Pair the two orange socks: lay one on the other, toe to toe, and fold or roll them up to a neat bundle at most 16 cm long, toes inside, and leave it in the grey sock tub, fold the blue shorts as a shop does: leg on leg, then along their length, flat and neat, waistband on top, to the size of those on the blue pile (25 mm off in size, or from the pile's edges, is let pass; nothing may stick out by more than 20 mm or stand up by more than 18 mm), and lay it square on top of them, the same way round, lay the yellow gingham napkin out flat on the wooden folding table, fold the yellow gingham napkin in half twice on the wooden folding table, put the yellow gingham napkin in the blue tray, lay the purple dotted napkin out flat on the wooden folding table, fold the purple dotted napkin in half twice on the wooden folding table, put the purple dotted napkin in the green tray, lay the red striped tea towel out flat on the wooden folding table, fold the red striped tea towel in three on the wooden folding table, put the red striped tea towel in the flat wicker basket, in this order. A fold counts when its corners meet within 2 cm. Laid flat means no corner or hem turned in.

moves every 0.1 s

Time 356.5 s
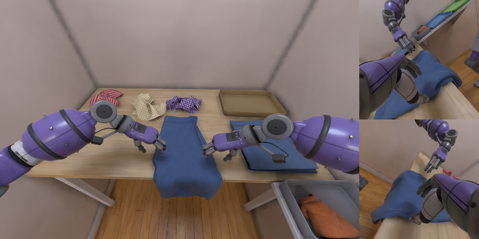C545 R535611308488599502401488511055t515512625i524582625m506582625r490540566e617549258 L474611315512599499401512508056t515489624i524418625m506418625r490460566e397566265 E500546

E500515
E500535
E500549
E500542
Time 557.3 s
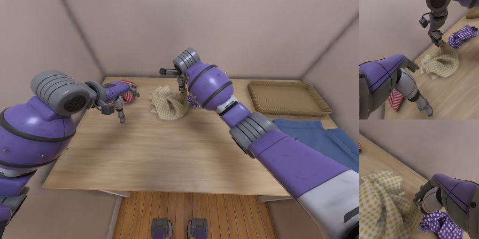C554 R503606371500600497505503600000t516542623i524553625m507553623r490543555e549573290 L454589328504599513475514404096t515512623i524394624m506394625r490459566e401580250 E500554

hold
hold
hold
hold
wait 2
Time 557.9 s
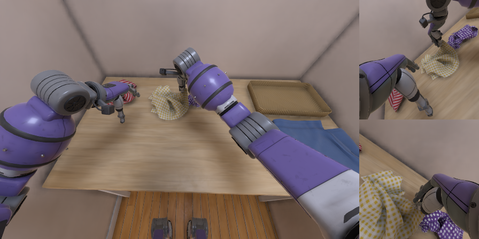C554 R503606371500600497505503600000t516542623i524553625m507553623r490543555e549573290 L454589328504599513475514404096t515512623i524394624m506394625r490459566e401580250 E500554

hold
hold
hold
hold
hold
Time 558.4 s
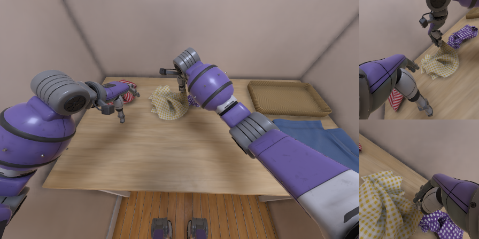C554 R503606371500600497505503600000t516542623i524553625m507553623r490543555e549573290 L454589328504599513475514404096t515512623i524394624m506394625r490459566e401580250 E500554

hold
hold
hold
hold
